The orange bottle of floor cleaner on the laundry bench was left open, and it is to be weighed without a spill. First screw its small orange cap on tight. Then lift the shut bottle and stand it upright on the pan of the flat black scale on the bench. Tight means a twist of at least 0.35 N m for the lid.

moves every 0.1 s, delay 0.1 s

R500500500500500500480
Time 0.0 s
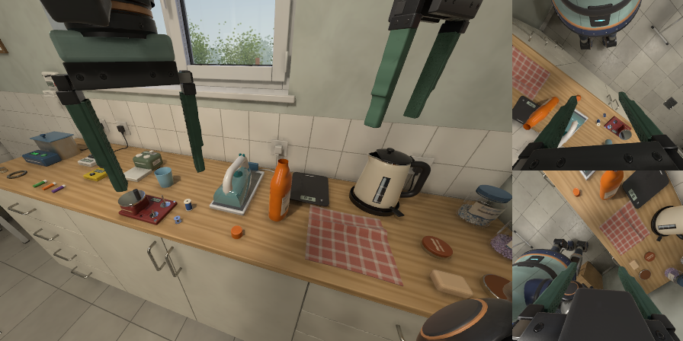C532 R546520312500600500588500548080e591495268 L470535297500600500412500452080e424507253

R494508504501499501500e504505509
R484521510502496502500e510513523
R477532516503494503500e511518533
R473536520504494504500e508516530
R472538520505494504500e503511523
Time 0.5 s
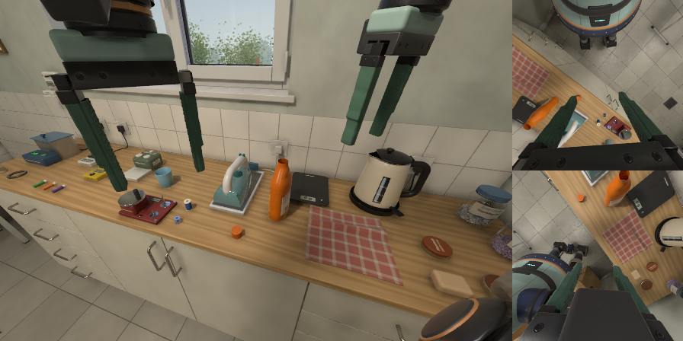C532 R539530317497600504585501553060e594499276 L470535297500600500412500452080e424507253

R472539519505494504500e499508518
R471539520504493504500e497508519
R470540521504493505500e496511525
R469539521505493505500e494510525
R469539521505493505500
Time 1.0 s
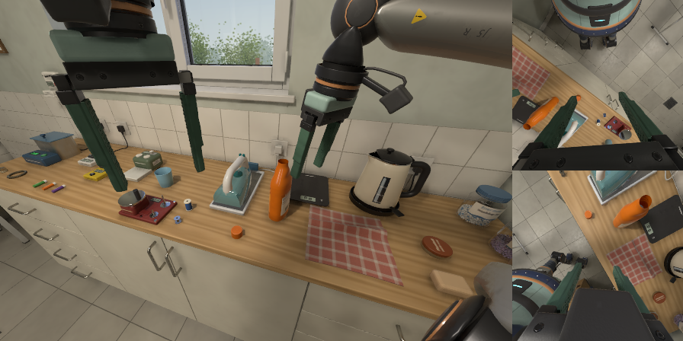C532 R523552328489599511577502563060e593505289 L470535297500600500412500452080e424507253

R469540521505494504500
R469541521505494504500
R470540519505493504500e485510524
R471540518505493504500e486514526
R473540517504494505500
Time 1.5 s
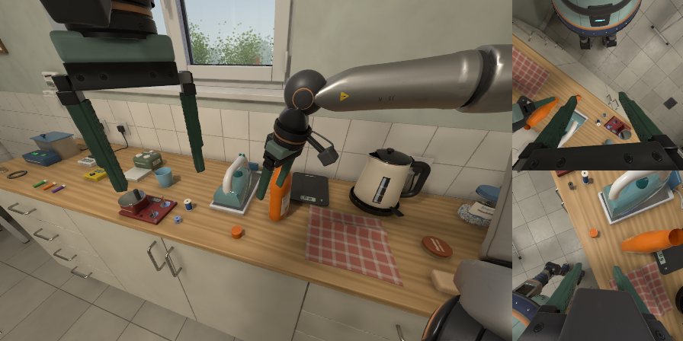C532 R506574339480596517569501573060e585508301 L470535297500600500412500452080e424507253

R474538518504494505500e484515523
R473539519505493504500e481518524
R471541519505494504500e476516523
R473544517504495504500
R478547513504495503500
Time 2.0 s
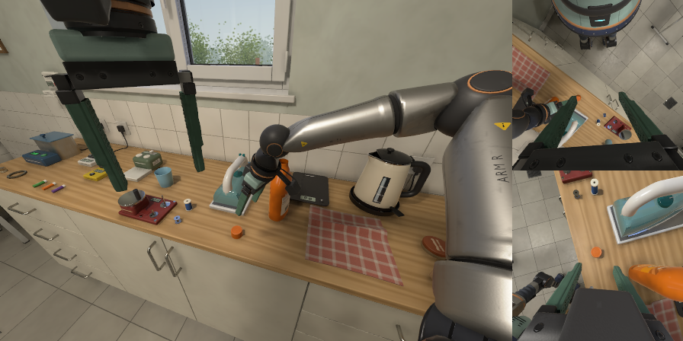C532 R491596348470593521560501580060e574516314 L470535297500600500412500452080e425507253

R487544508503496502500
R496536503502497502500
R501524501
hold
hold
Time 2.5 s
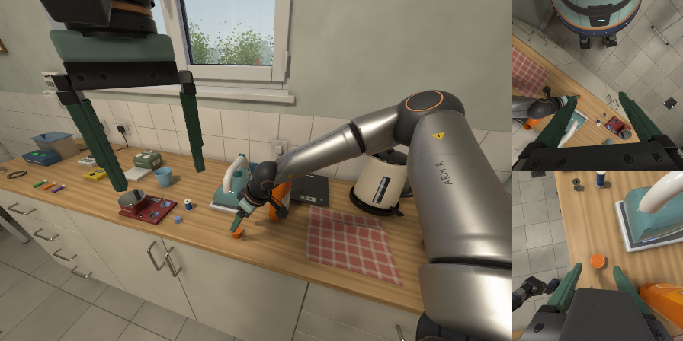C532 R486615350466591522555500583060e565523321 L470535297500600500412500452080e424507253

R500501501
R496509505
R491517509
R492522508
R496525505
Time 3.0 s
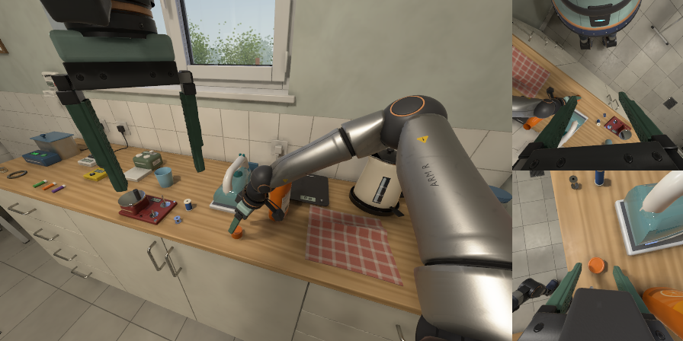C532 R483620353466591522555500583060e562525323 L470535297500600500412500452080e424507253

R499525502
R500520501
R500511501
R500504500
hold
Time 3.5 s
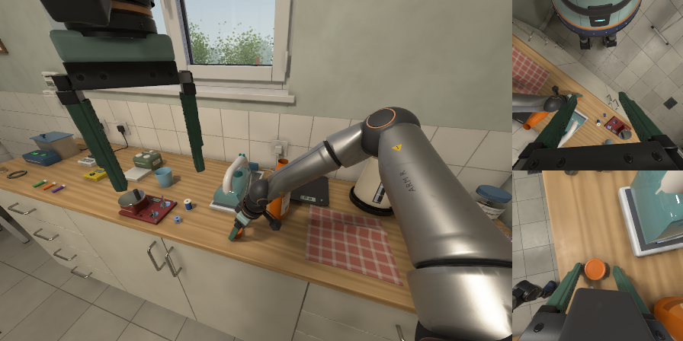C532 R483630354466591522555500583060e556530326 L470535297500600500412500452080e425507253

R500500499500500500460
R500500500500500500460
R500500500500500500460
R500500500500500500460
R500500500500500500461
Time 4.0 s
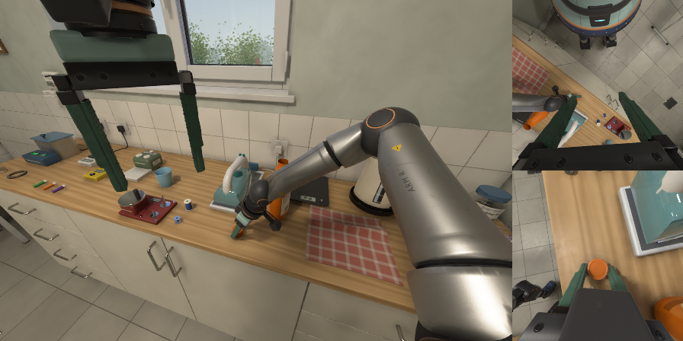C532 R483630354466591523555500583039e556530326 L470535297500600500412500452080e424507253

hold
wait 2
R501484501
R502467502500501500500e515487493 L501501501500499499500
R505455504500505500500e519482490 L504507504500495494500e494500497
R509451506500509500500e518479487 L508513509499490489500e488503497
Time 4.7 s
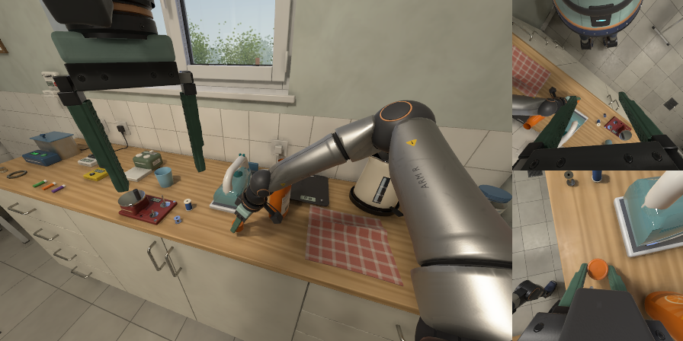C532 R484621354466591523557500582038e559527324 L470535298502600500413501451080e424508253

R511448508500512500500e518479486 L509516511499487486500
R512448509500513500500e519488488 L511516511499487486500
R513449508500514500500e517490488 L511516511499487486500
R514450508500514499500e512486487 L510516512499487486500
R514448508500513499500 L510517512500487486500e480521504
